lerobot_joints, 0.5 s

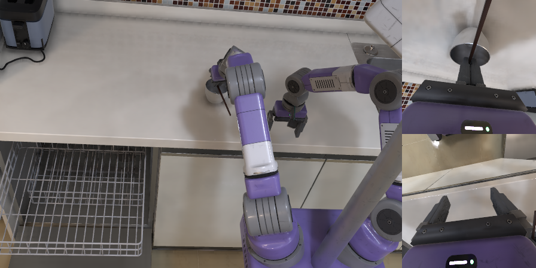R joints -35 43 -7 99 -17 50 41, 428 35 945, 0 0 -100, 0 100 0, 94. L joints -1 45 -5 81 -42 29 40, 654 237 946, 49 11 -87, -23 97 0, 6. Torso joints 210. Camera -570 483 2052, 66 -12 -75, -4 -99 12
{"right_j1.pos": -34.7, "right_j2.pos": 42.5, "right_j3.pos": -7.3, "right_j4.pos": 99.2, "right_j5.pos": -16.5, "right_j6.pos": 49.6, "right_j7.pos": 40.8, "right_grip.pos": 100, "left_j1.pos": -1.4, "left_j2.pos": 44.8, "left_j3.pos": -5.5, "left_j4.pos": 80.5, "left_j5.pos": -42.4, "left_j6.pos": 29.3, "left_j7.pos": 39.6, "left_grip.pos": 6, "t1.pos": 209.8}

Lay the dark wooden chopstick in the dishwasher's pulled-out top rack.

{"right_j1.pos": -34.7, "right_j2.pos": 42.5, "right_j3.pos": -7.3, "right_j4.pos": 99.2, "right_j5.pos": -16.5, "right_j6.pos": 49.6, "right_j7.pos": 40.8, "right_grip.pos": 100, "left_j1.pos": -0.9, "left_j2.pos": 40.4, "left_j3.pos": -3.4, "left_j4.pos": 80.3, "left_j5.pos": -40.3, "left_j6.pos": 33.7, "left_j7.pos": 36.1, "left_grip.pos": 7, "t1.pos": 209.8}
